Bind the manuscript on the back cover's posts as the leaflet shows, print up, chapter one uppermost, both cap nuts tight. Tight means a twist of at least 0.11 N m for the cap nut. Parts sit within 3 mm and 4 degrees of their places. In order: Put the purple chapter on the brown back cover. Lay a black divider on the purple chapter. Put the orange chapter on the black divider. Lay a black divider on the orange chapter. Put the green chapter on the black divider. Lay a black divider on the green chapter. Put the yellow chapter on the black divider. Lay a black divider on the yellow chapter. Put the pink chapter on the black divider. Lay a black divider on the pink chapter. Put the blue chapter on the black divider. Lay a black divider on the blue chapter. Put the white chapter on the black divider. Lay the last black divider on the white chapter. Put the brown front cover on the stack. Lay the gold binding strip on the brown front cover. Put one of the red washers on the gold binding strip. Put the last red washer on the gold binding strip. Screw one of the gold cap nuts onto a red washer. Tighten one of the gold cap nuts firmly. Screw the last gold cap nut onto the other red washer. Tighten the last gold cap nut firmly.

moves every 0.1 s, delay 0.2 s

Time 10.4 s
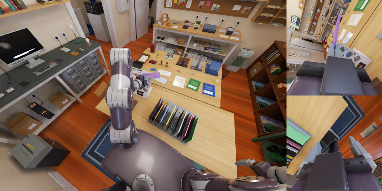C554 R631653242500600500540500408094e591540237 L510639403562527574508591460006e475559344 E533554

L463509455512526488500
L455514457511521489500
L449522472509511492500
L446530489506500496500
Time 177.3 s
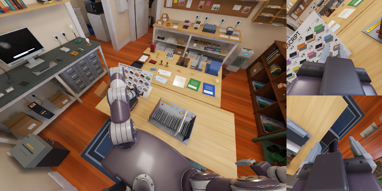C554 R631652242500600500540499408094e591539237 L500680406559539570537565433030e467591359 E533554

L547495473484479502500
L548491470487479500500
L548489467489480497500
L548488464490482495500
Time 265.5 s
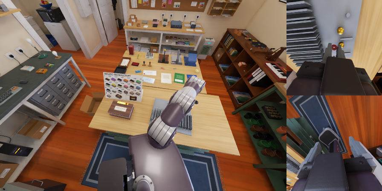C553 R596653144500600500460500408094e565540169 L594709373501600501551499586018e572596343 E580553

L434492500500496501500
Re497499502 L434492501500496501500e461478514
L433493501499496501500
L433495501499496501500
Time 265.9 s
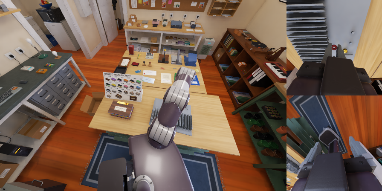C553 R596653144500600500460500408094e565540169 L565705373501600501546499589018e556585348 E580553

L434495501500496501500
L434495501500496501500
L434496502500496501500
L434496503500496502500
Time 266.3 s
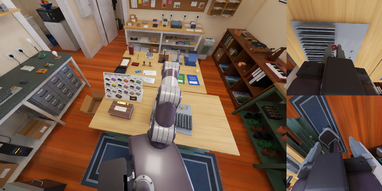C553 R596653144500600500460500408094e565540169 L537702374501600500540499592018e537580353 E580553

L433496504500496502500
L434497504500496501500
L433497505500496501500
L434498506500496501500
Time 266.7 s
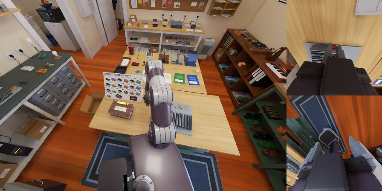C553 R596653144500600500460500408094e565540169 L508699375501600500535499594018e515578353 E580553

L434498507500496501500
L435498507500496501500
L434498509500496501500
L434499510500496501500
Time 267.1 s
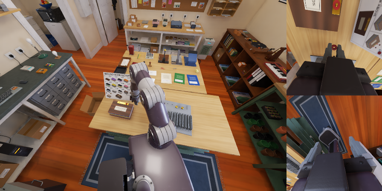C553 R596653144500600500460500408094e566540169 L480698377501600500529499596018e495579350 E580553

L434500511500497502500
L437500513500498502500
L447501513
L459502511
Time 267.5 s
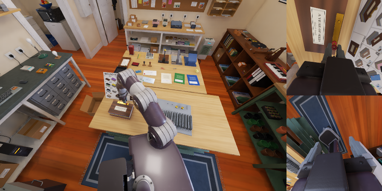C553 R596653144500600500460500408094e566540169 L451697381501600500524500597018e480587346 E580553

L475503507
L487504505
L495503502
hold
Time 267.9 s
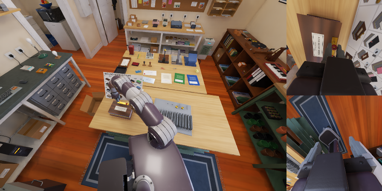C553 R596653144500600500460500408094e566540169 L436698385500600500523500597018e473598345 E580553

hold
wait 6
L502500500
hold
hold
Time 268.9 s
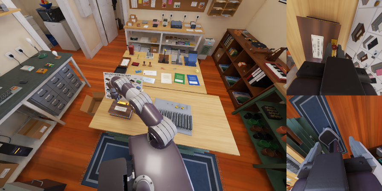C553 R596653144500600500460500408094e566540169 L435698386500600500523500597018e472600345 E580553

hold
L504508497
L506515496
L505514497
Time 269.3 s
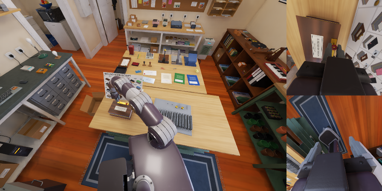C553 R596653144500600500460500408094e566540169 L435699386500600500523500597018e472600345 E580553

L502509499
L501505500
hold
hold
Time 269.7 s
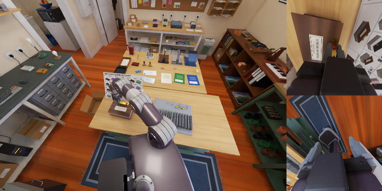C553 R596653144500600500460500408094e566540169 L437704385500600500524500597018e472603345 E580553

hold
L501502499
L501504500
L500506500
L500506500
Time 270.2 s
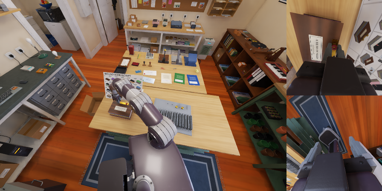C553 R596653144500600500460500408094e566540169 L437704385500600500524500597018e472603345 E580553

L501506500
L501506499
L501506499
L501506499
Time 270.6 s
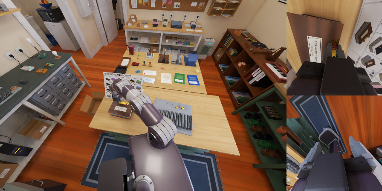C553 R596653144500600500460500408094e566540169 L437707385500600500523500597018e472606345 E580553

L501505500
hold
L501501500
hold
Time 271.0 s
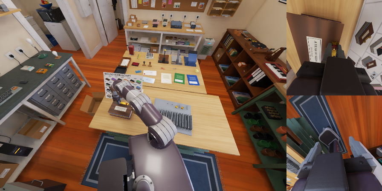C553 R596653144500600500460500408094e566540170 L437708385499600500523500597018e472607346 E580553

hold
hold
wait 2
L501501499500500499515
L501501499500500499511
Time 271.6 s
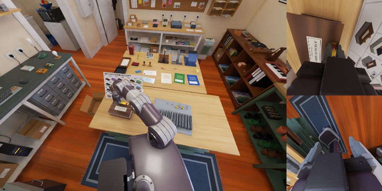C553 R596653144500600500460500408094e566540170 L437708385500600500524500597018e472607346 E580553

L500501500
hold
L501496499
L501487499
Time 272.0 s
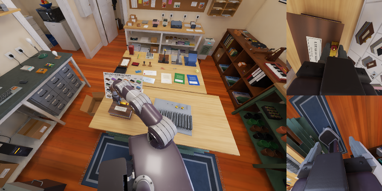C553 R596653144500600500460500408094e566540169 L437708385501600500523500597029e472607345 E580553

L507480499500500501507
L519479499
L535483499
L551487498500501499500
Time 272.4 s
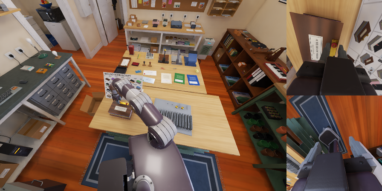C553 R596653144500600500460500408094e566540169 L438703385500600500524500597037e473602345 E580553

L561492498500502499500
L565496498500503500500
L566498497499504500500
L565500497499504499500
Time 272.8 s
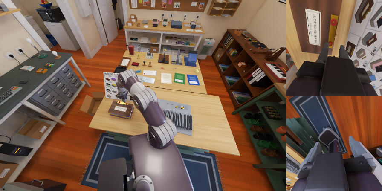C553 R596653144500600500460500408094e566540170 L458697385500600501525499597036e483587348 E580553

L565501497500504499500
L565502497500503499500
L565503497499503499500
L564504497499504499500
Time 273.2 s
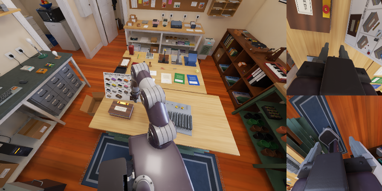C553 R596653144500600500460500408094e566540169 L486696384499600500531500595036e499580352 E580553

L565504497500504499500
L565505498500504499500
L565506497500504499500
L564507497500503498500
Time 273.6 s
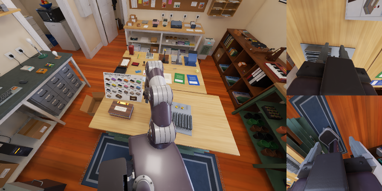C553 R596653144500600500460500408094e565540169 L514697384499600500535500594036e518578354 E580553

L565507497500503498500
L564508497500504499500
L564509497500504499500
L564510498500503499500
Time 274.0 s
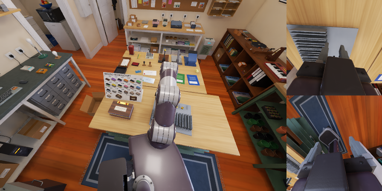C553 R596653144500600500460500408094e565540169 L542700383499600500540500592036e537581354 E580553

L564513498500503499500
L563515498500503498500
L557518498500502498500
L545520498
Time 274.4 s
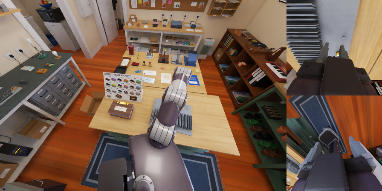C553 R596653144500600500460500408094e565540170 L569704383499600500545501589036e555588351 E580553

L530519498501501499500
L515514499
L505509500
hold
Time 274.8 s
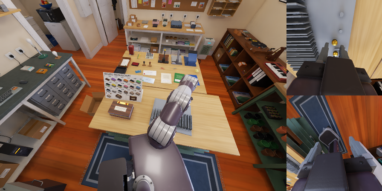C553 R596653144500600500460500408094e565540169 L589711382499600500547501588036e566600348 E580553

hold
hold
L500501499
hold
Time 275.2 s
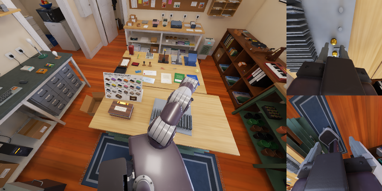C553 R596653144500600500460500408094e565540169 L590714383500600500547500588036e567602347 E580553

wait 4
L498501500
hold
hold
L499500500
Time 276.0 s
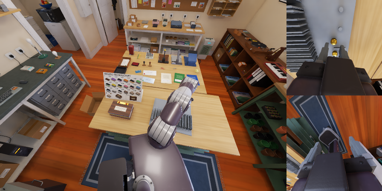C553 R596653144500600500460500408094e565540169 L590714383500600500547500588036e567602348 E580553

hold
L499501499
L498511499
L497521499
L497522499
L498517499
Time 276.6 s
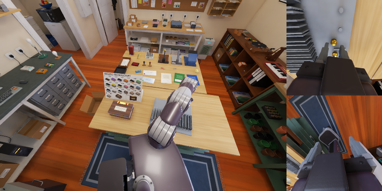C553 R596653144500600500460500408094e565540170 L590716383500600500547500588036e567604348 E580553

L499510500
L500505500500500500464
hold
hold
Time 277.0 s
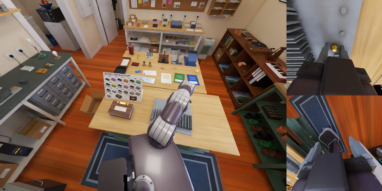C553 R596653144500600500460500408094e565540169 L589723382500600500547500588036e567611348 E580553

hold
hold
hold
hold
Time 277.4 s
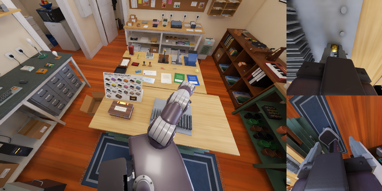C553 R596653144500600500460500408094e565540169 L589723382500600500547500588024e567611348 E580553

hold
L499496499
L498490499
L492481500500499500500
L483473499500496500500
L467470499500487500500
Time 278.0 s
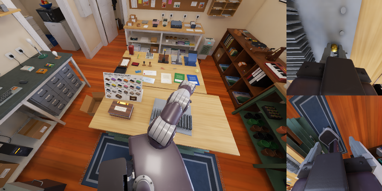C553 R596653144500600500460500408094e565540169 L589721382500600500547500588024e567609348 E580553

L452471498499478500500
L443477498499471500500
L440483499499467501500
L439487499499466501500
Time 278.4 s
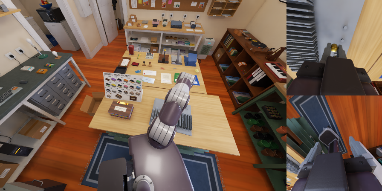C553 R596653144500600500460500408094e565540170 L576709382501600501529499596024e559593350 E580553

L438489498499465501500
L438491498499465501500
L438492498500465501500
L437494498500464501500
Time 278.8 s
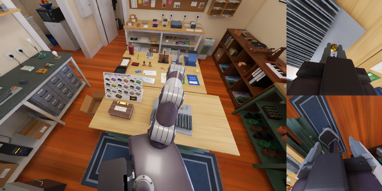C553 R596653144500600500460500408094e565540169 L550702381501600500479500598024e542583353 E580553

L437495498499465501500
L438496498499465501500
L437496499500465501500
L437496499500465501500
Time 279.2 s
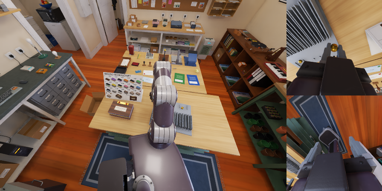C553 R596653144500600500460500408094e565540169 L523699381501600500432501573024e523579354 E580553

L438497498499465501500
L438498498499465501500
L437498499500465501500
L437499499500469502500
